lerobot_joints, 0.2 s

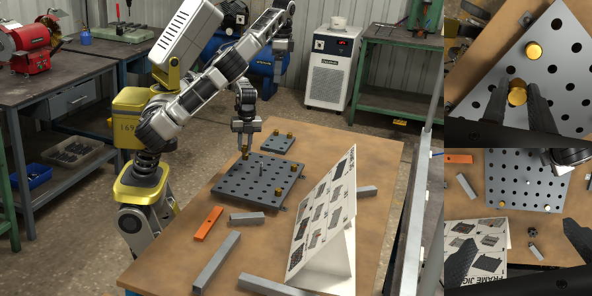R joints 134 -5 -92 48 -51 114 -119, 401 44 448, 0 0 -100, 0 100 0, 110. L joints 75 53 -76 134 -95 98 2, 310 172 108, 0 0 -100, 98 22 0, 24. Torso joints 430. Base. Camera 344 -1489 915, -6 90 -44, 99 9 4
{"right_j1.pos": 134.5, "right_j2.pos": -5.4, "right_j3.pos": -92.1, "right_j4.pos": 47.6, "right_j5.pos": -50.9, "right_j6.pos": 113.7, "right_j7.pos": -119.4, "right_grip.pos": 100, "left_j1.pos": 75.4, "left_j2.pos": 53.2, "left_j3.pos": -75.9, "left_j4.pos": 134.2, "left_j5.pos": -94.8, "left_j6.pos": 97.8, "left_j7.pos": 2.1, "left_grip.pos": 22, "t1.pos": 429.9, "forward.pos": 0.0, "left.pos": 0.0, "turn_left.pos": 0.0}

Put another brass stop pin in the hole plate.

{"right_j1.pos": 134.5, "right_j2.pos": -5.3, "right_j3.pos": -92.1, "right_j4.pos": 47.7, "right_j5.pos": -50.9, "right_j6.pos": 113.7, "right_j7.pos": -119.3, "right_grip.pos": 100, "left_j1.pos": 75.9, "left_j2.pos": 40.1, "left_j3.pos": -77.3, "left_j4.pos": 135.0, "left_j5.pos": -95.2, "left_j6.pos": 100.0, "left_j7.pos": 15.9, "left_grip.pos": 13, "t1.pos": 430.0, "forward.pos": -0.2, "left.pos": 0.0, "turn_left.pos": 0.0}
